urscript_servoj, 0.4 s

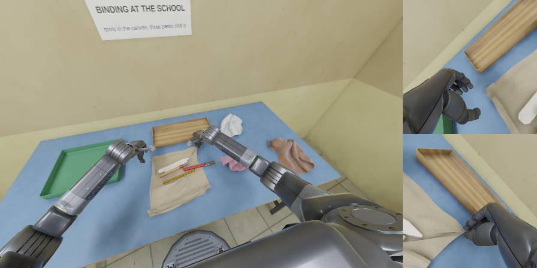R joints 36 23 -44 80 23 -57 26, 570 -144 23, 5 0 -100, 98 21 5, 0, tips 14 42 125, 22 52 126, 4 50 126, -13 49 122, -29 52 109. L joints 38 30 -49 94 21 -68 41, 541 150 71, 5 0 -100, -99 10 -5, 46, tips 15 -16 125, 21 -77 125, 4 -77 126, -13 -77 122, -27 -79 109. Torso joints 370. Base. Camera 71 -22 663, 66 -19 -73, -27 -96 0
servoj([0.6273, 0.4061, -0.7682, 1.3910, 0.3945, -0.9956, 0.4560]) # right
rq_move(255) # right
set_thumb([0.014, 0.042, 0.125]) # right
set_index([0.022, 0.052, 0.126]) # right
set_middle([0.004, 0.050, 0.126]) # right
set_ring([-0.013, 0.049, 0.122]) # right
set_little([-0.029, 0.052, 0.109]) # right
servoj([0.6650, 0.5202, -0.8548, 1.6348, 0.3677, -1.1815, 0.7192]) # left
rq_move(134) # left
set_thumb([0.015, -0.016, 0.125]) # left
set_index([0.021, -0.077, 0.125]) # left
set_middle([0.004, -0.077, 0.126]) # left
set_ring([-0.013, -0.077, 0.122]) # left
set_little([-0.027, -0.079, 0.109]) # left
set_torso([0.370])
set_base([0.000, 0.000, 0.0000])

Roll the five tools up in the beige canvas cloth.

rq_move(172) # right
set_thumb([0.015, 0.023, 0.124]) # right
set_index([0.021, 0.071, 0.126]) # right
set_middle([0.004, 0.068, 0.125]) # right
set_ring([-0.012, 0.070, 0.122]) # right
set_little([-0.028, 0.071, 0.109]) # right
set_thumb([0.015, -0.017, 0.124]) # left
set_little([-0.027, -0.080, 0.109]) # left
